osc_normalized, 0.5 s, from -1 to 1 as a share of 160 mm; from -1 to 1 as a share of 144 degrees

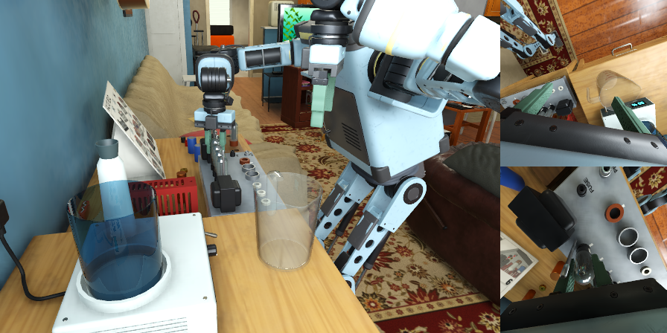R 466 -28 123, 1 0 -100, -90 44 -1, 30. L 326 364 332, 1 0 -100, 57 82 0, 110. Base. Camera 625 937 496, -25 -88 -40, -96 26 1

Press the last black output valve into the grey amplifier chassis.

[0.000, 0.000, -0.058, 0.000, 0.000, 0.000, 0.56, 0.000, 0.000, 0.000, 0.000, 0.000, 0.000, -1.00, 0.000, 0.000, 0.000]
